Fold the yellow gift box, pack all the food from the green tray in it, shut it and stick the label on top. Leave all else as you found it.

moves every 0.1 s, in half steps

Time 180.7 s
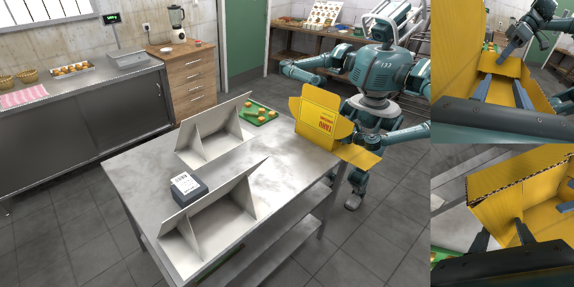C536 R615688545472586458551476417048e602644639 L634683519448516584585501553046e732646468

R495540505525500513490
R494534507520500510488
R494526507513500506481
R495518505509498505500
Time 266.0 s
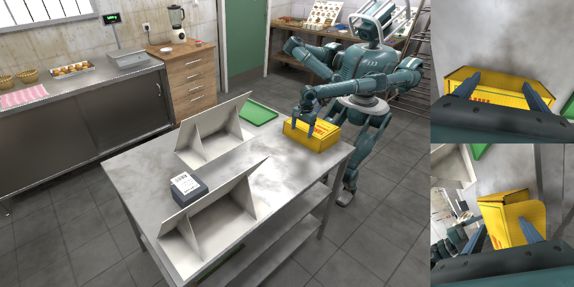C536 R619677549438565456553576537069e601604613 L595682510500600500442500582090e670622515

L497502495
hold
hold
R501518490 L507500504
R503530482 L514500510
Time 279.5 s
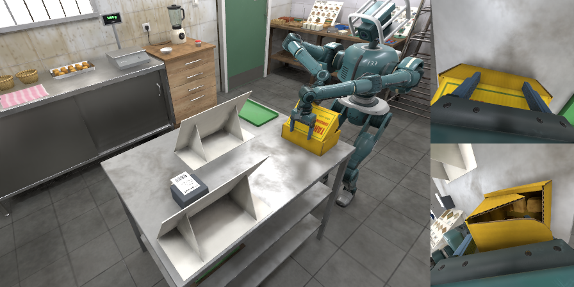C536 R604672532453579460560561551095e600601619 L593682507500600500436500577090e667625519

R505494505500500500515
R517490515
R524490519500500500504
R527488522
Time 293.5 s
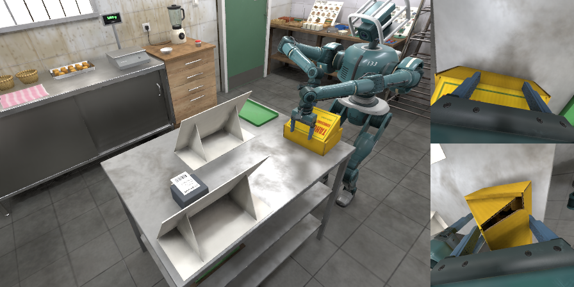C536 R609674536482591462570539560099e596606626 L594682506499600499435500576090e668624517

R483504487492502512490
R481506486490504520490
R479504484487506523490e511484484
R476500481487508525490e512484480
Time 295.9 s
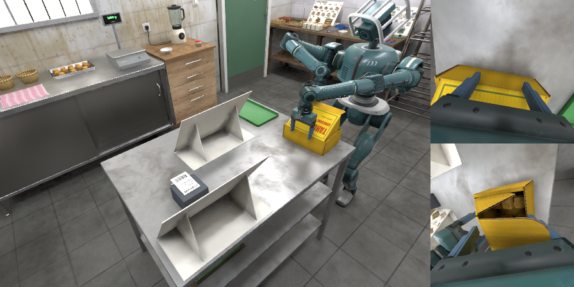C536 R611671537467586460566551555104e598601624 L594682508500600500436500577090e668623517

R511482511498496501500e506482514
R526464526497494503492e510472525
R536452535497496503500
R539448533497498503482
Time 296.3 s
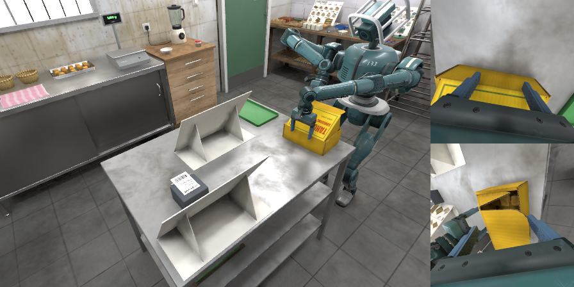C536 R616663543466584457563554556104e600596629 L594682508500600500436500577090e668624517

R535444530499502504500
R529444524500502506472
R509454507500502506500
R487470488500504506483
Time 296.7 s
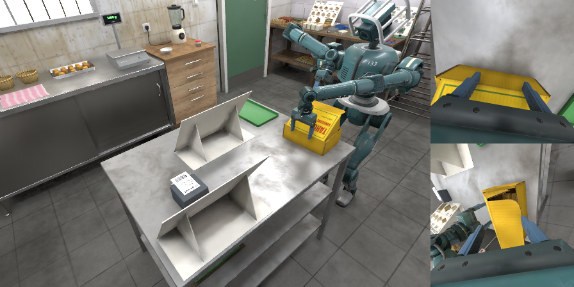C536 R620652546462582457561557555074e603590633 L594682508500600500436500577090e668624517

R474490474500504506500
R472506472500502506500
R481516480499502504500
R491518489497500503500e501502490
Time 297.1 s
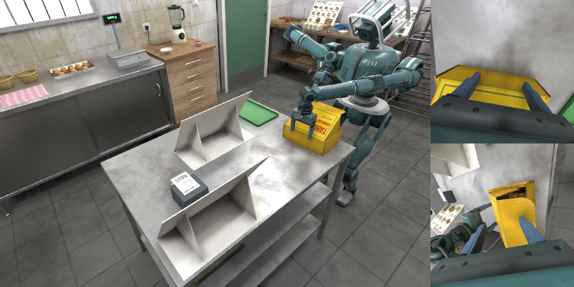C536 R615654541458581458560559554070e603591629 L594683508500600500436500577090e668624517

R495518495497500503500
R495516496496500505500
R493518494495500505500
R491520493494500507500
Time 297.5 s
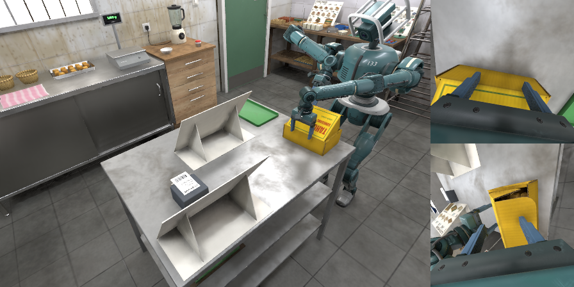C536 R614658540456578455558563552071e603591627 L594682508500600500436500577090e668624517

R488522491494500507500
R485522488493500509500
R483516485493500509500
R485512486494500507500
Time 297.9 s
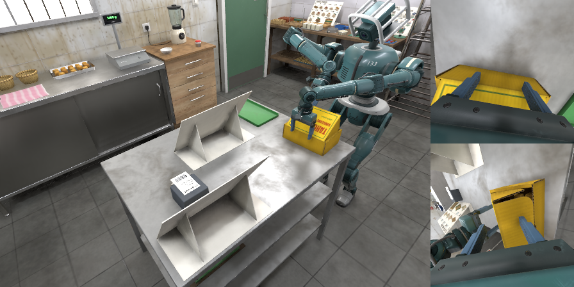C536 R612661538452573452555568549071e602594625 L594682507500600500436500577090e668624517

hold
hold
hold
R493502494499500504500
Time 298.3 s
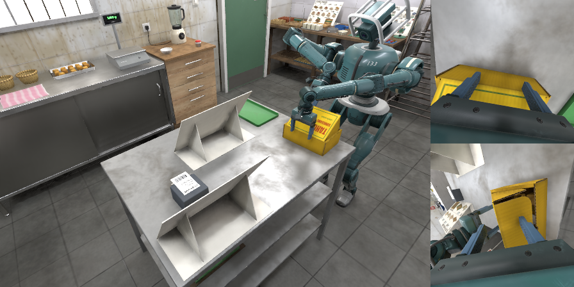C536 R611662537451573452554569548071e602594624 L594682507500600500436500577090e668624517

R490506491498502506500
R487508488496502505500
R487510488496502505496
R490512491496500505500
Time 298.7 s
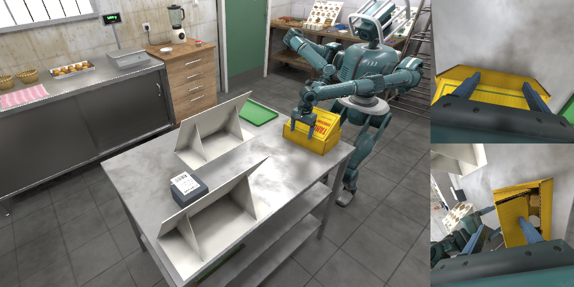C536 R609664535448570451552571547067e602595622 L594682507500600500436500577090e668624517

R495518496495500505491
R501524502
R508526508497500503494e501504490
R511528511496500505500e501506488
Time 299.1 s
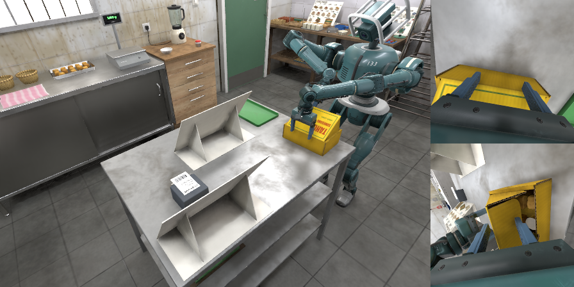C536 R610668536446567450550574545054e602597620 L594682507500600500436500577090e668624517

R513528512496500505494
R515528512497500503500
R513526512497500503497
R509516507
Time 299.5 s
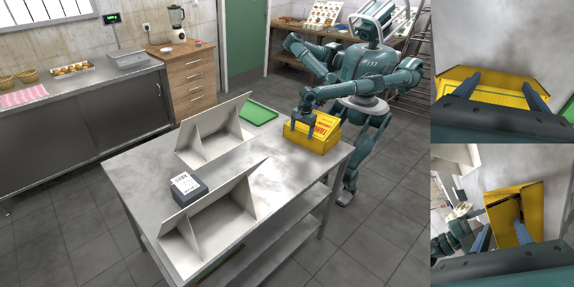C536 R613674539444565448548576543047e601600618 L594682508500600500436500577090e668624517

hold
hold
hold
R503498503
R515494514499500502504
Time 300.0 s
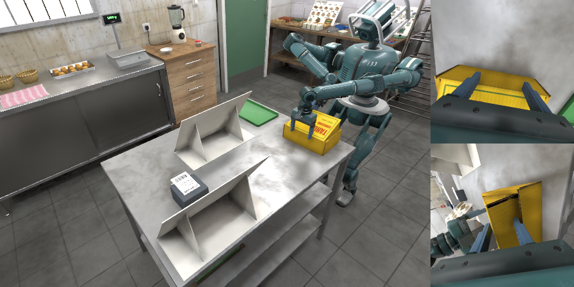C536 R613674539444565448548576543046e601600617 L594683508500600500436500577090e668624517

R526494526501502502500
R523514521
R514538510
R505550505
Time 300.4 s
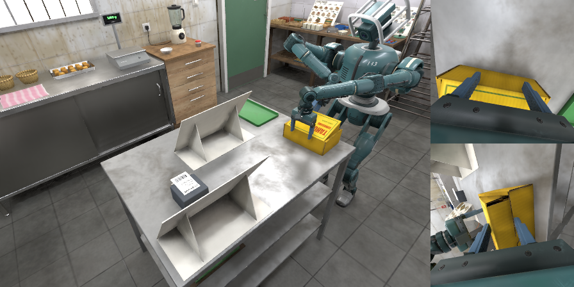C536 R618677543443564449548577543051e601601615 L594682508500600500436500577090e668624517

R501546502e498524479
R500538500e499520481
R500534500500500500504e498520485 L501496498
R498532499 L503476490
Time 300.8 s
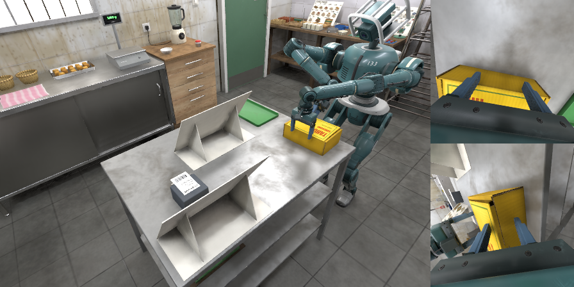C536 R618685543443564449548577543053e601606611 L594682508500600500436500577090e668623517

R498528499 L505448481500500500464
R500518500500500500497 L520426474496506501500
R501514502502500499500 L534418468489516501500
L546414453481532501500
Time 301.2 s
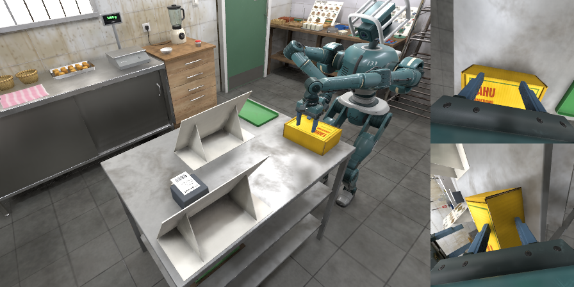C536 R618687543442562448547578541054e601609609 L598668502499600496440503580071e673614512

R503508505 L554412440473546501500e567418454
R505486505 L555412434468552502500
R503458511506500493500 L555412434466554501500
R488442522509500490500 L553410436466554501500
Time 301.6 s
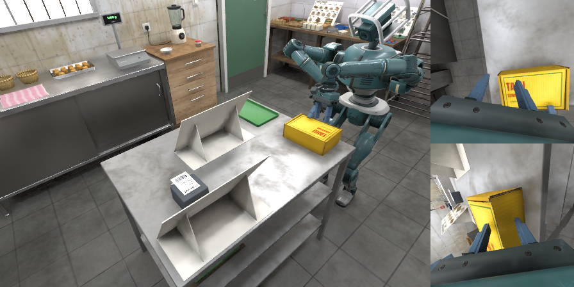C536 R618683544443564449548576543052e601606612 L610649489493597475473522594054e689598502

R472446536515500483500 L553410436466554501500
R458456549521500477500e489456607 L550412437466554503500
R449462557524500473500 L550412437466556503500
R444466559522500473500 L552412438466554501500
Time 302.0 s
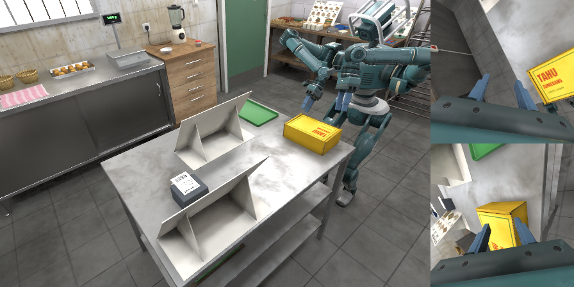C536 R610673554454579459559562553052e598597634 L621630475476587458511546588054e709589495

R442470559522500473500 L552418438466552501500
R438476553521500477500 L555446436469546500500
R435482547518500480500 L557480435469538498500e588514472
R432488544517500482500 L555510436471528498500e582524475
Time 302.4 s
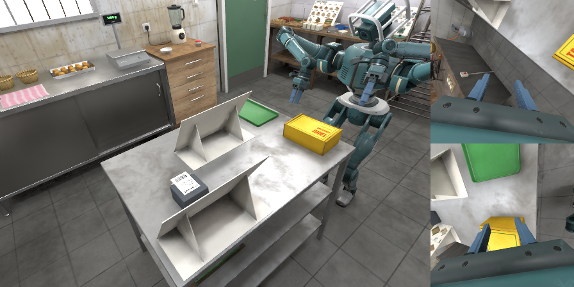C536 R596668565469591471568542560052e598599652 L633618462460576449538564567054e729589489

R428490544517500482500 L548524445478520498500e569530475
R428490543517500484500 L530520467488510499500
R436490538514500485500
R460494524509500490500 L500502500
